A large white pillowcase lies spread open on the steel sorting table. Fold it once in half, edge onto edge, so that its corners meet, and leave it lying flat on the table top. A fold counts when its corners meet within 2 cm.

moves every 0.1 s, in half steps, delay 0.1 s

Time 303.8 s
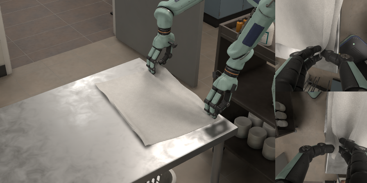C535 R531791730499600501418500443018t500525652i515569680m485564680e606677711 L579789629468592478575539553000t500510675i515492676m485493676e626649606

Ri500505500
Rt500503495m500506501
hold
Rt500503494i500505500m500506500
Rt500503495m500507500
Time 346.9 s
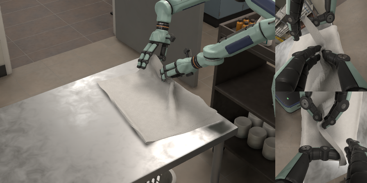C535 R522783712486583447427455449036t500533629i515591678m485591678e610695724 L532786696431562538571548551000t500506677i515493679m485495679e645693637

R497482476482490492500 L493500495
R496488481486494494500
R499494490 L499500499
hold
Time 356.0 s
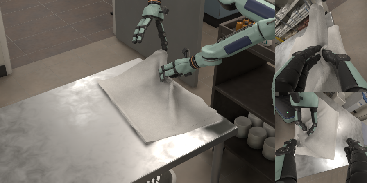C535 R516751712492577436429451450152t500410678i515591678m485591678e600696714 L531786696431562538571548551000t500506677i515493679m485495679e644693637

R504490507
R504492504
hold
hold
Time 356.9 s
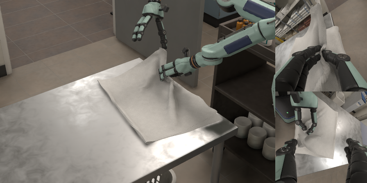C535 R516749713492576436429450450152t500411678i515591678m485591678e599699713 L531786697431562538571548551000t500506677i515493679m485495679e645693637

hold
hold
hold
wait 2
R507490505
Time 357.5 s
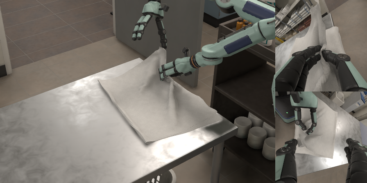C535 R516749714491576435429450451152t500412679i515591678m485591678e598700713 L531785697431561539572548551000t500506677i515493679m485495679e645693637

R510488507
R508486509
R508486509504498496500t500496498e484520480 L498510489499498499500
Re487516483
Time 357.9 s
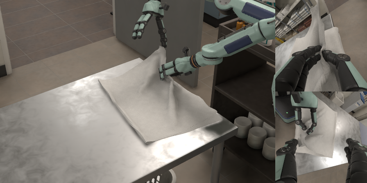C535 R516748715491575435429449451152t500413679i515591678m485591678e596703711 L531785697431561539572548551000t500506677i515494679m485495679e645692637

hold
L498512489
hold
hold
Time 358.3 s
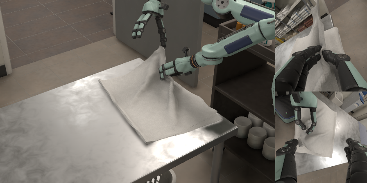C535 R516748715491575435429449452152t500413679i515591678m485591678e595705710 L531785697431561539572548551000t500506677i515494679m485495679e645693637

hold
R510490502
hold
hold
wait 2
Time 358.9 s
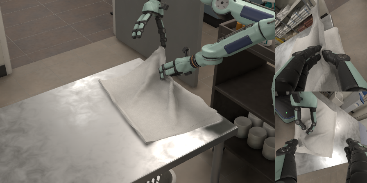C535 R516748715491575435429449452152t500413679i515591678m485591678e595706710 L531785697431561539572548551000t500506677i515494679m485495679e645693637

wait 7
Re500484492
hold
hold
hold
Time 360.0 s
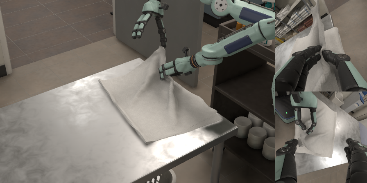C535 R516748715491575435429449451152t500413679i515591678m485591678e595705710 L531785697431561539572548551000t500506677i515494679m485495679e645693637

hold
hold
Re498484489
hold
hold
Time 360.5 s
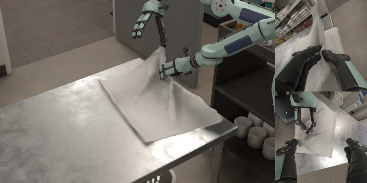C535 R516748715491575435429449452152t500413679i515591678m485591678e594706709 L531785697431561539572548551000t500506677i515494679m485495679e645693637

hold
hold
hold
hold
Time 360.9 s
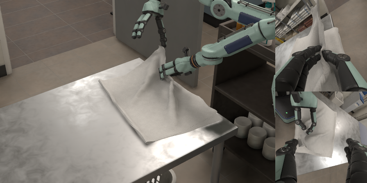C535 R516748715491575435429449452152t500413679i515591678m485591678e594705709 L531785697431561539572548551000t500506677i515494679m485495679e645692637

hold
Re495490488
hold
hold
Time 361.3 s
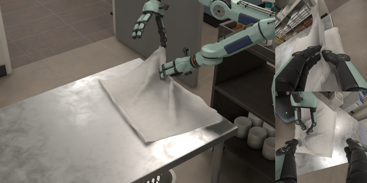C535 R516748715491575434428449452152t500413679i515591678m485591678e594705709 L531785697431561539572548551000t500506677i515494679m485495679e645693637

hold
hold
hold
hold
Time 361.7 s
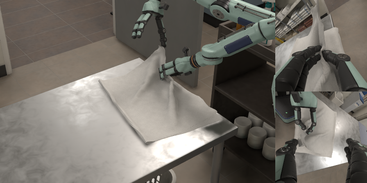C535 R516748715491575435429449452152t500413679i515591678m485591678e594705708 L531785697431561539572548551000t500506677i515494679m485495679e645693637

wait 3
Re495498491
Re495498491
Re495498491
Re493498490
Re493500490
Re493500490
Re493500490
Re497490491
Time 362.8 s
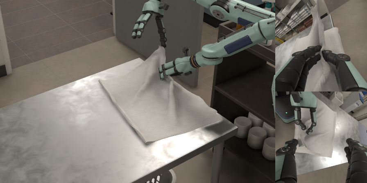C535 R516748715491575435429449452152t500413679i515591678m485591678e594705709 L531785697431561539572548551000t500506677i515494679m485495679e645693637

Re493502493
Re497504497
hold
R511492503
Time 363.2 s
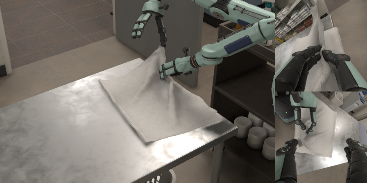C535 R516748715491575435429449452152t500413679i515591678m485591678e594706709 L531785697431561539572548551000t500506677i515494679m485495679e645693637

R513488505
R514486506e508496506
R514486509507498496500e503492503
R512488508e516492515
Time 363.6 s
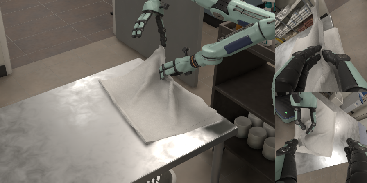C535 R516747716490575434429449452152t500413679i515591678m485591678e595706710 L531784697431561540572548551000t500506677i515494679m485495679e645692637

Re515492516
hold
hold
hold
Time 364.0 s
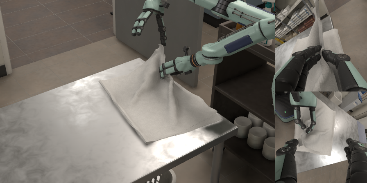C535 R516746717488575434429448453152t500413679i515591678m485591678e595706711 L532784698431561540572548551000t500506677i515494679m485495679e645692637

R516492496
hold
hold
hold
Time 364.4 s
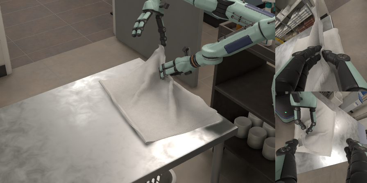C535 R516746716489575434429448453152t500413679i515591678m485591678e596706711 L531784698431561540572548551000t500506677i515494679m485495679e645692637

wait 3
R515488505e500486497
R517484509e497484491
R515484508e508488506
R517482506e523490525
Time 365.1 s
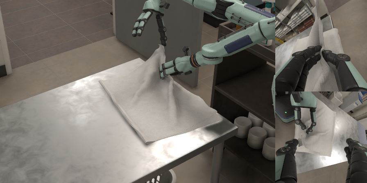C535 R516746717489574434429448453152t500414679i515591678m485591678e595706710 L531784698431561540572548551000t500506677i515494679m485495679e645692637

R518482508509496495500e523492525
R517488506e514490512
hold
hold
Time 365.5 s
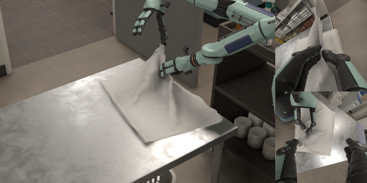C535 R516745717488574434429447454152t500414679i515591678m485591678e596706712 L532784698431561540572548551000t500506677i515494679m485495679e646692637

R517488503
hold
hold
hold
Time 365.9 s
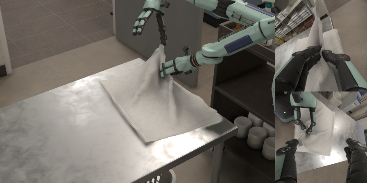C535 R516745717488574433429447454152t500414679i515591678m485591678e596706712 L532784698431561540572548551000t500506677i515494679m485495679e646692637

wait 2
R516494499e516494518
R513500493e517498525
R513504491510494490500
R513500493
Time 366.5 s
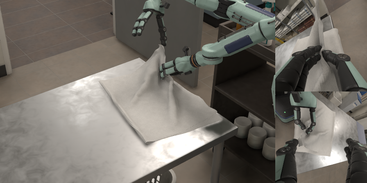C535 R516747716489574434429448453152t500414679i515591678m485591678e598707715 L531785698431561540572548551000t500506677i515494679m485495679e645693637

R512496495
hold
hold
hold
